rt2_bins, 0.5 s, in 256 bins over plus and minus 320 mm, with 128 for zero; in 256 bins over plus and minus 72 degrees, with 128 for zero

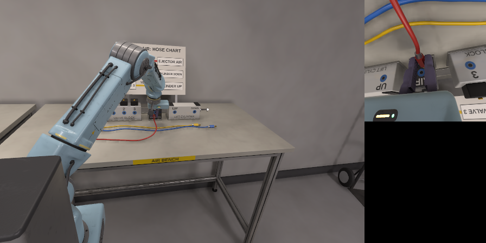R 630 -310 61, 26 1 -97, 1 100 1, 14. Base. Camera -322 -207 472, 88 -25 -42, -23 -97 8

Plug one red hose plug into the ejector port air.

0 134 124 128 128 128 129 255 128 128 128
